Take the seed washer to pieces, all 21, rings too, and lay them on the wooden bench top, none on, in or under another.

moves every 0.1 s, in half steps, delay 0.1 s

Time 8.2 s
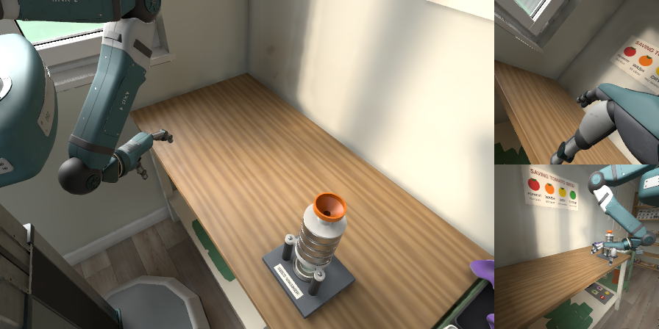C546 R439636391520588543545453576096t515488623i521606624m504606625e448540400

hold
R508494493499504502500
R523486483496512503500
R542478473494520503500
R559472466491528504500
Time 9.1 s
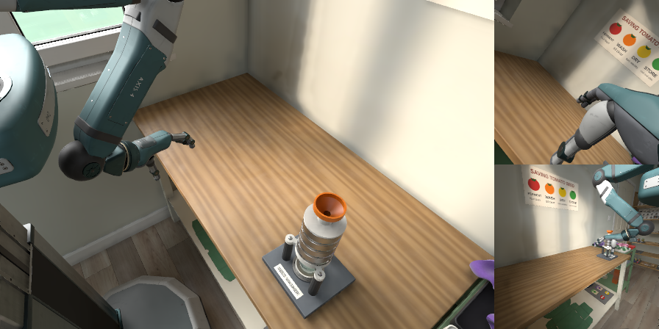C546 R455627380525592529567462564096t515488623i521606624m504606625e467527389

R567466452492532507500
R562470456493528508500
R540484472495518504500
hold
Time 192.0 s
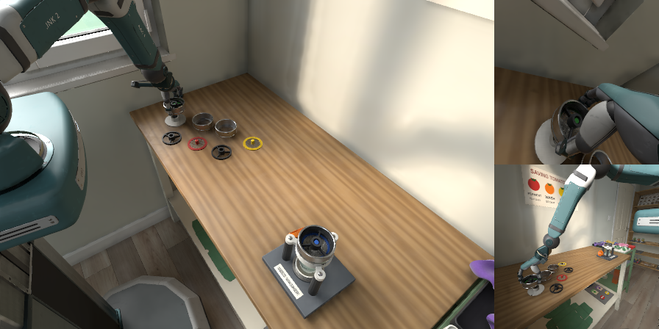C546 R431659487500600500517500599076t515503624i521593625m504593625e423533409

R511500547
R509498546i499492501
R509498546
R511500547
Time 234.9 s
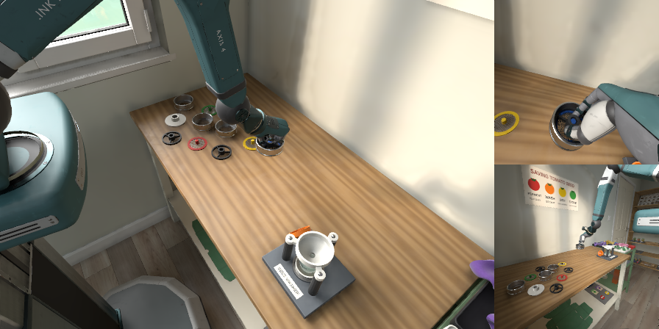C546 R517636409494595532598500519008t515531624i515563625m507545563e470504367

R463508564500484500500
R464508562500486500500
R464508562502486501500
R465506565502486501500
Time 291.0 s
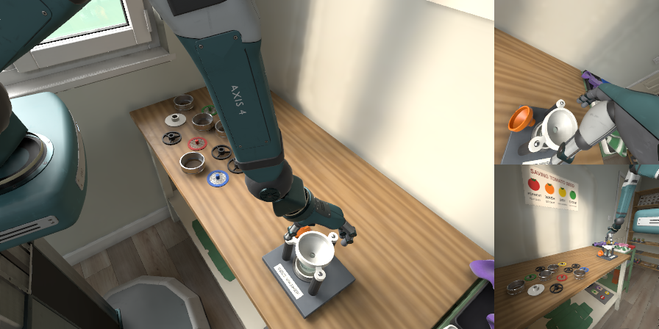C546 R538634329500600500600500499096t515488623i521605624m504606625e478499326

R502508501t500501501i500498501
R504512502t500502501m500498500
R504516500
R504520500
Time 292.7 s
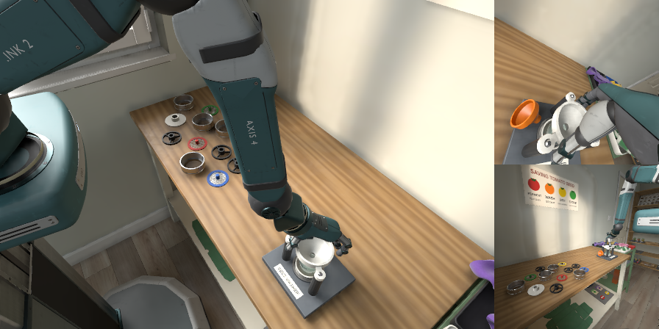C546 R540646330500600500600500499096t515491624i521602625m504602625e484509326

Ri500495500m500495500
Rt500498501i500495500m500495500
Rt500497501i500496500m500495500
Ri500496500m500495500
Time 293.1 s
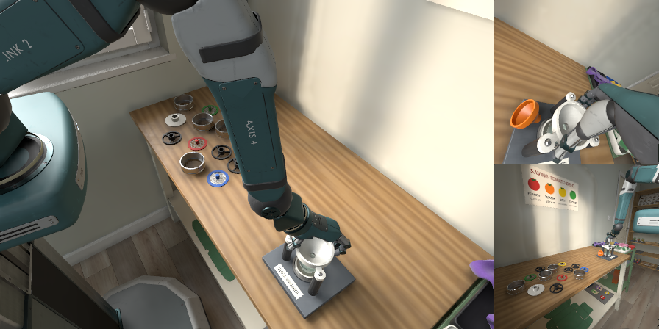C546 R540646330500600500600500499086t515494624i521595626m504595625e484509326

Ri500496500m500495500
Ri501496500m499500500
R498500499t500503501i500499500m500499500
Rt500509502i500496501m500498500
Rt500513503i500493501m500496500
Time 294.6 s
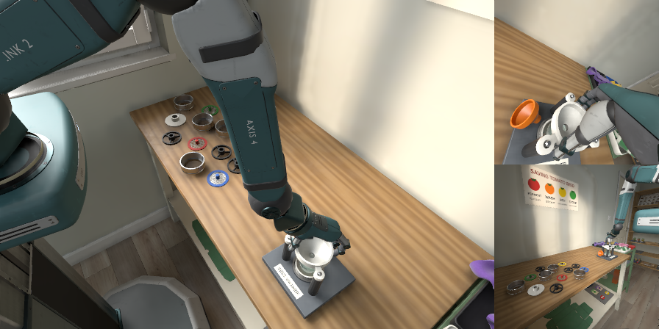C546 R540646329500600500600500499080t515497626i521592626m504593625e484509326

R500492500
R500492500
R500492500
R500492500
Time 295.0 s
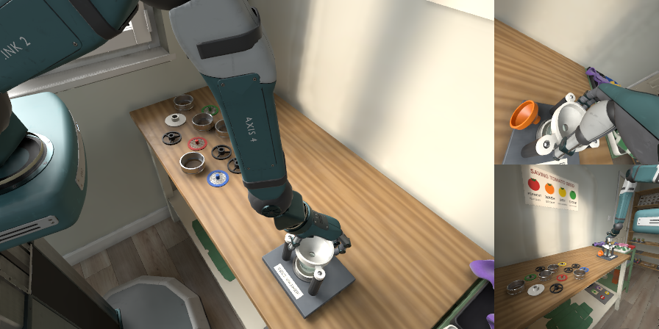C546 R540644330500600500600500499080t515497626i521592626m504593625e484508326

R498492499
R498492499
R500492500
R500494500
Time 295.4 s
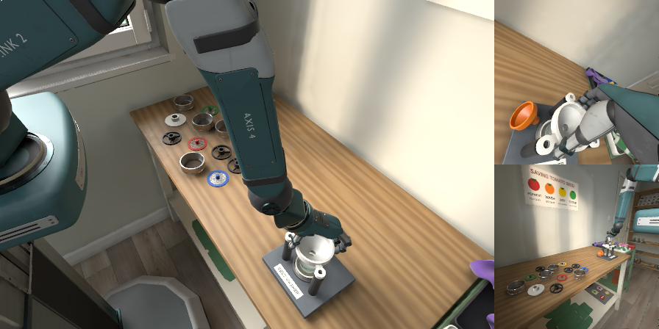C546 R539643330500600500600500499080t515497626i521592626m504593625e483507326

hold
R501498498
hold
hold
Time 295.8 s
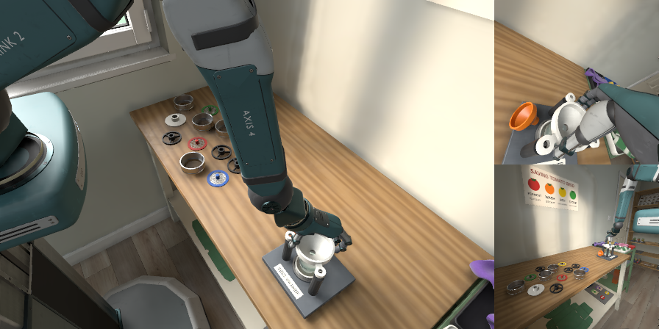C546 R540642329500600500600500499080t515497626i521592626m504593625e483506326

R498490499
R497480501t501507501i499493500m501495500
R499468502
R501458503
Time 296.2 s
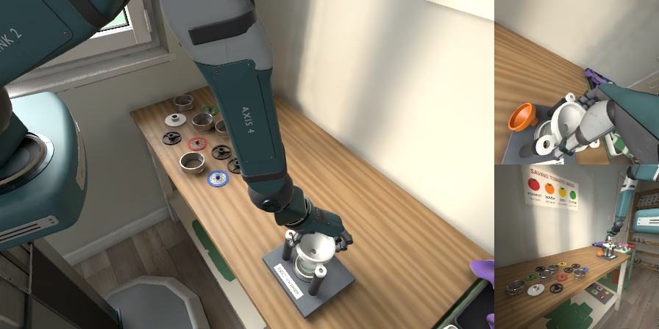C546 R539640329500600500600500499080t515497626i521592626m504592626e482504326

R500450509500496500500
R500450521498492499500
R501466539496486498500
R503486554495480497500i499495500m500498499
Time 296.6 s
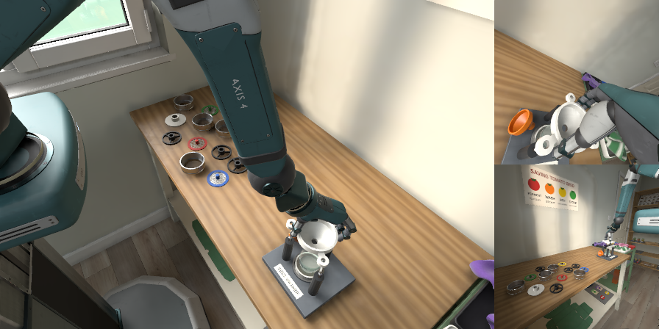C546 R539631331500600499600500501079t516497625i521591626m504591626e477497327

R503500561493478496500t499507501
R505504562493478496500m500498500
R505504562493478496500t499509501i500494500m500496500
R503504561493478496500
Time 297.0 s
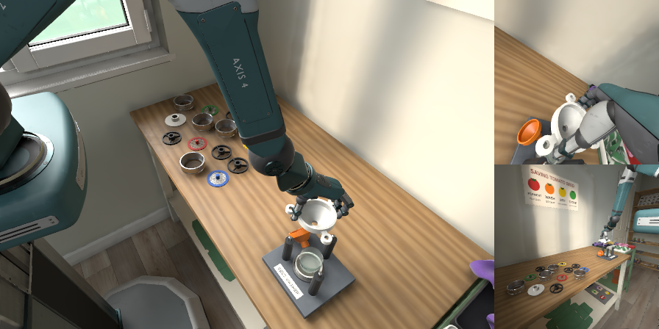C546 R540629343503600495599498516079t516497625i520591625m504592625e476496333

R503504561493478496500
R505504562494478494500
R504502564494480494500
R502502563496480495500
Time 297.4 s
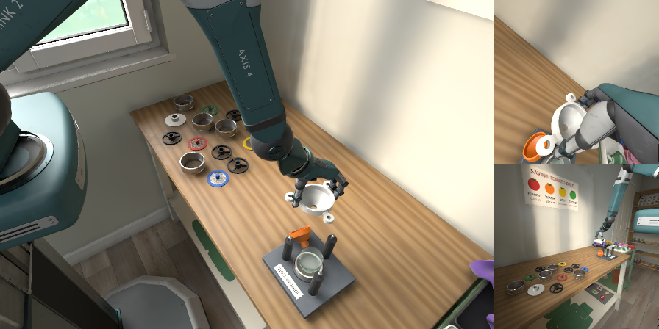C546 R542630355507599491595496532078t515498625i521591625m504591625e476498340

R502506560494478494500
R502510558492478493500
R503512556492478493500
R500516555492478493500
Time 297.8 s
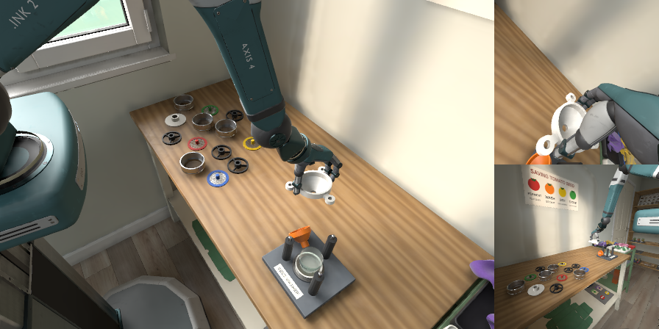C546 R543631367513598488588494547078t515498625i521591625m504591625e477501346

R500516555493478492500
R500518555493478492500
R501518553493478492500
R499518552491478491500
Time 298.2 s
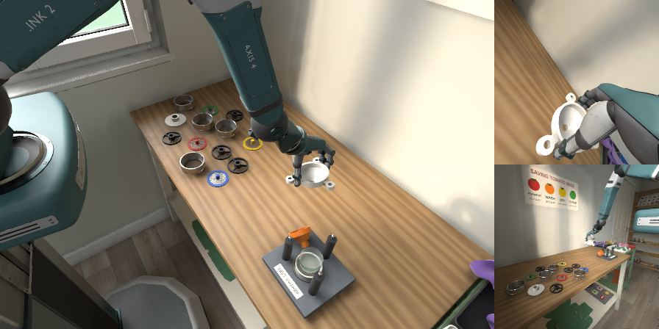C546 R543635377520597484580493560078t515498625i521591625m504591625e478505352

R500516550491478491500
R499516552493480492500
R498516554493480492500
R497518555493480492500
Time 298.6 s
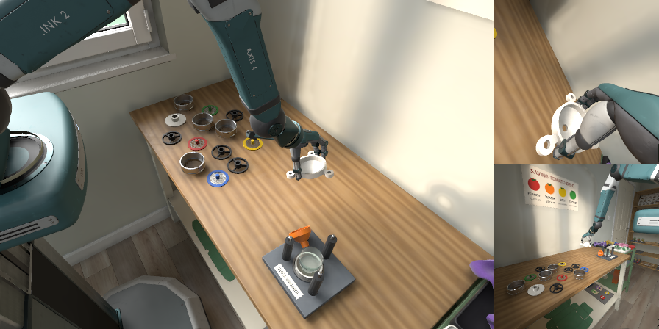C546 R544638388529594482569493572078t515498625i521591625m504591625e478510358

R498518554491478491500
R497518551491480491500
R497518551492480489500
R499518552494480490500
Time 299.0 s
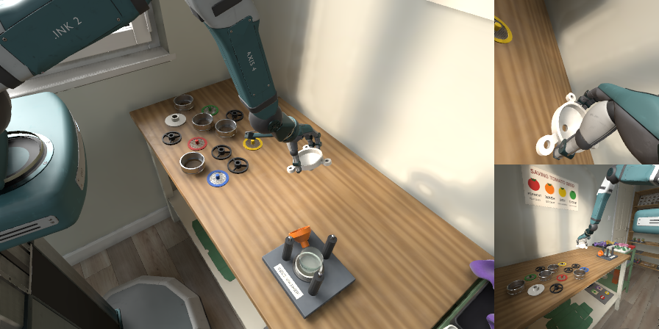C546 R544642398537591481557494582078t515498625i521591625m504591625e478515364

R499518552494480490500
R499516552493482492500
R497516551492480489500
R497516551492480489500
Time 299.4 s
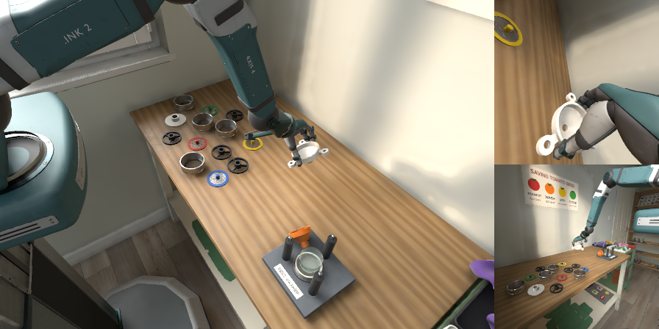C546 R545646409546587482545495589078t515498625i521591625m504591625e477521370

R497520551494482490500
R499522547494484490500
R496532537492484489500
R497540523492486489500
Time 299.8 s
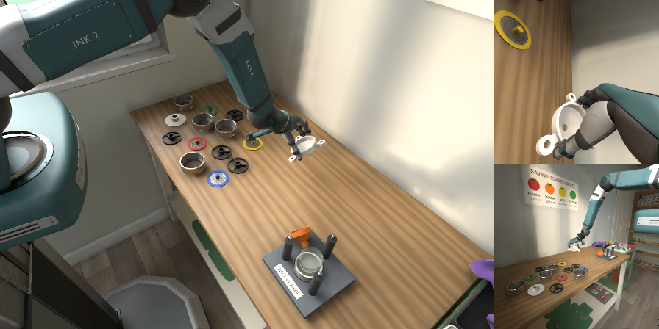C546 R545650419554583484532497595078t515498625i521591625m504591625e476527375

R496544511496490491500
R498540504498492492500
R497530501497494494500
R498520499
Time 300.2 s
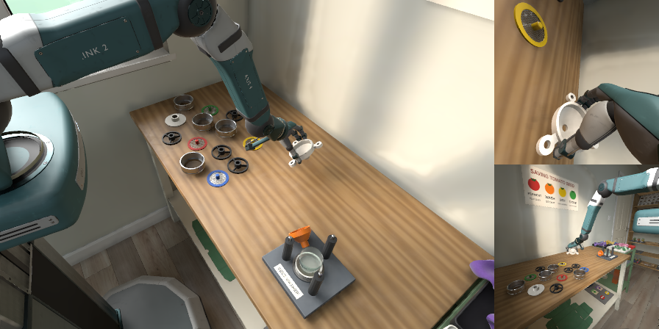C546 R545658422561578486524499597078t515498625i521591625m504591625e477536377

hold
Rt501507501i500493501
hold
R500500500
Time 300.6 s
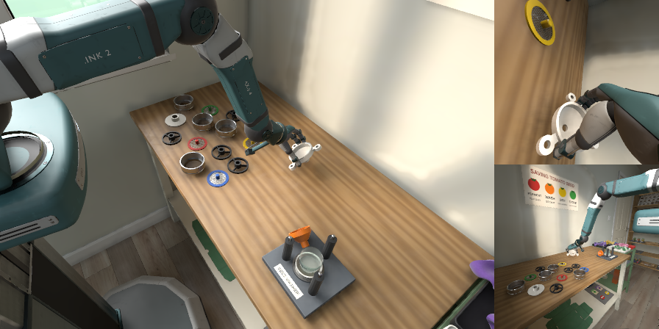C546 R545661422562577486523500597078t515498625i521591625m504591625e477539377

hold
R500504500
R500506500
R500508500
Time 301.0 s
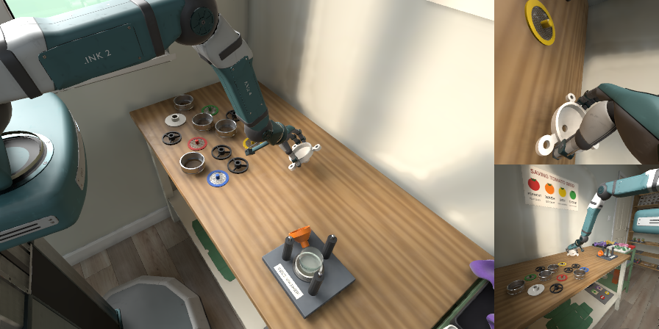C546 R545661422562577486523500597078t516497625i521590626m504591625e477539377

R500508500
R500510500
R498510499
R498508499t499508501i500494500
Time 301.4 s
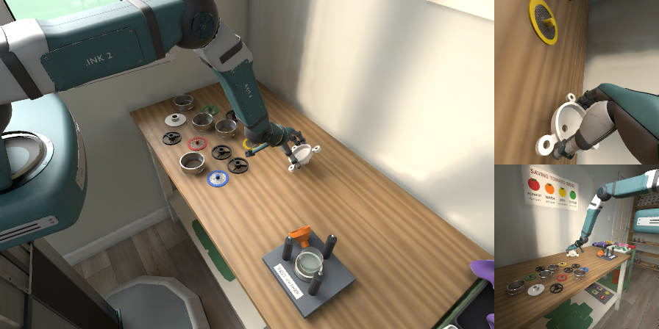C546 R545663422562577486523500597078t516497625i521590626m504591625e477541377

R500508500
R500508500
R501510498
R501508498
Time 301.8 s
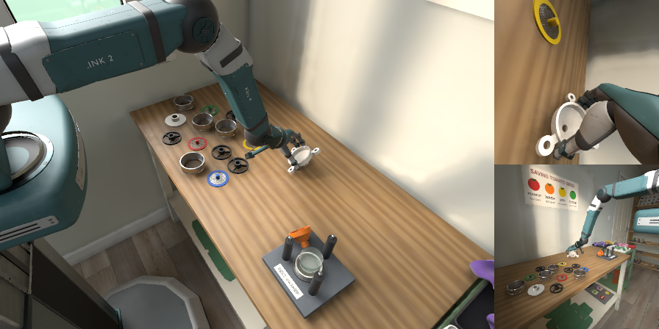C546 R545665422562577486523500597078t516497625i521590626m504591625e477543378

R498508499
R498508499
R500508500
R502508501
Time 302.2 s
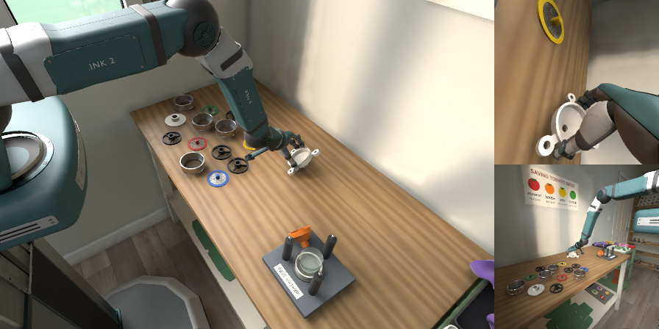C546 R545666422562577486523500597078t515497625i521590626m504591625e477544378

R500500500
hold
hold
hold
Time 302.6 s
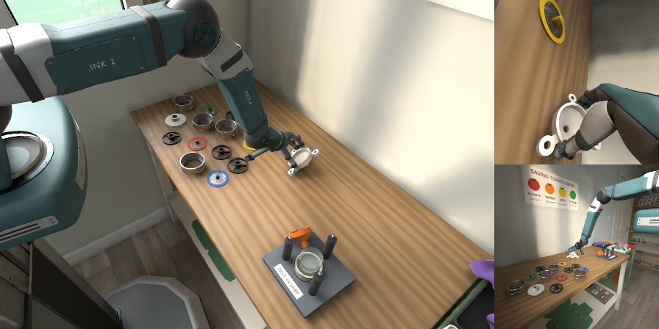C546 R545667422562577486523500597078t515497625i521589626m504591625e477545378

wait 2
Rt501506501i499496500
Rt500502500i500499500m500499500
Rt500499500i500501500m500501500
Rt499497500i500503500m500503500
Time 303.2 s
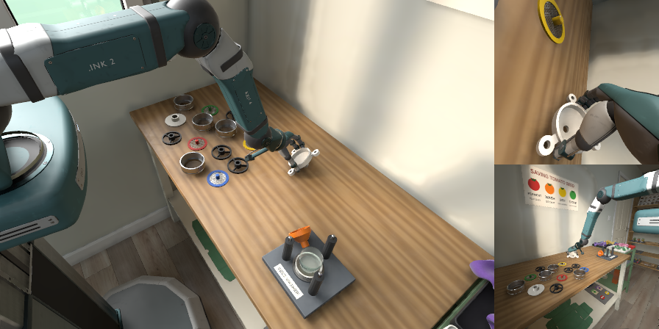C546 R545667422562577486523500597079t515497625i521590625m504591625e477545378

Rt500496500i500505500m500505500
Rt500493498i500513499m500515500
Ri500512499m500513500
Ri500509499
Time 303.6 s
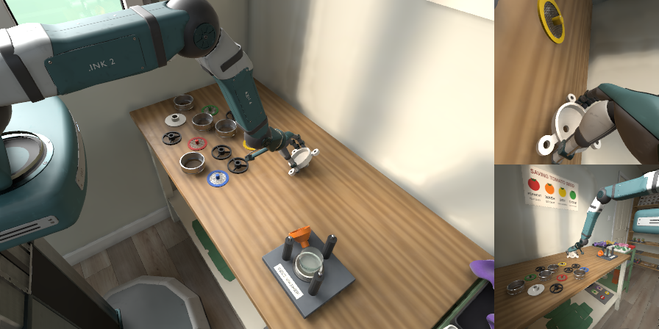C546 R545667422562577486523500597096t515490624i521601625m504602626e477545378

hold
hold
hold
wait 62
R492490502500498500500t500509502i500495501m500495500
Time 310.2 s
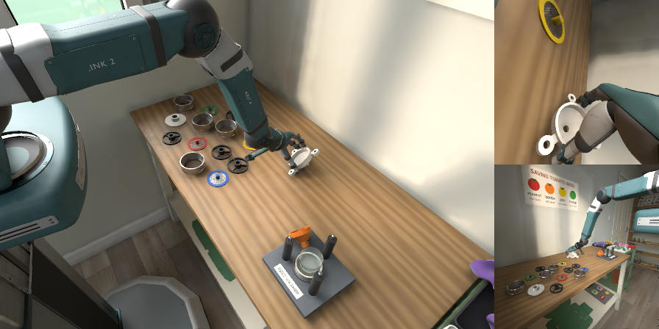C546 R545667422562577486523500597096t515488623i521604625m504607625e477545378

R484478505i500495501
R472462505500496500500i500497500m500495500
R465452501500496500500t500503500i500502499m500495500
R471446486503502504500m500495500
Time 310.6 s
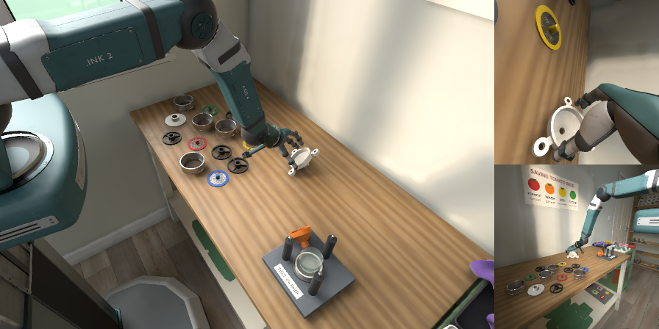C546 R542663423562577487521500598088t515496625i521596627m504602625e476540378

R482446470506510510500i500504498
R495452454508518514500t500503500i500506498m500499500
R502458446508522514500t500508501i500503499m500498500
R506460442508524514500t500499500i500504498m500499500
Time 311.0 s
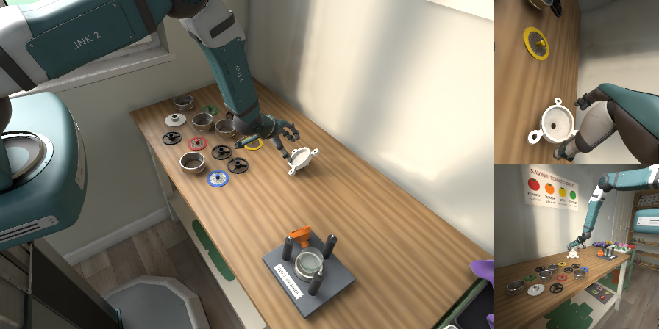C546 R537652418558580486527497596083t515498624i521595627m504597625e475526376

R510460444508524514500t500497500i500504498
R512462445508524514500
R512464445508524514500
R510466444508524514500
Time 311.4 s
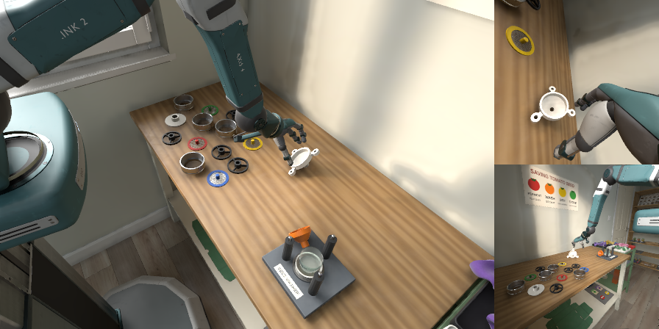C546 R538644407547587483543494590083t515498625i521595627m504596625e475517370

R509466441509526512500i500506498
R508474439509526512500t500504500m500499500
R507482433509526512500t500508501i500503499m500497500
R504492429509526512500t500511501i501500500m500496500
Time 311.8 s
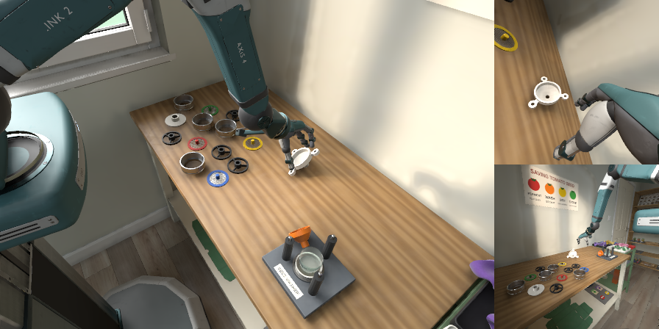C546 R539637395536592482559492580083t515498625i521596627m504596625e475509362

R505498428509528512500t500496499i501504498m500501500
R504498425509528509500t500493499i500505498
R503498424509528509500i500505498m500503500
R501498423509528509500i500504498
